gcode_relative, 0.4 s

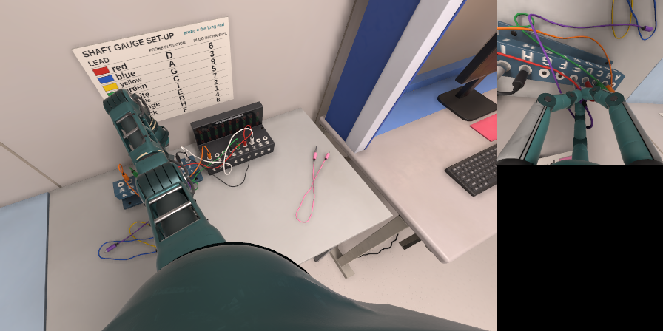R 603 219 1010, -1 34 -94, -6 94 34, 4, tips 0 -4 150, 8 5 151, -15 9 153. Base. Camera 101 -13 1646, 55 -11 -83, -20 -98 0

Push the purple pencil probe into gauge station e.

G91 G1 X-1.8 Y-0.8 Z-14.4 A0.0 B0.0 C0.0 S30.5
M100 (thumb) 0.0 -1.9 0.6
M100 (index) 1.6 0.8 1.8
M100 (middle) -1.0 1.0 1.9
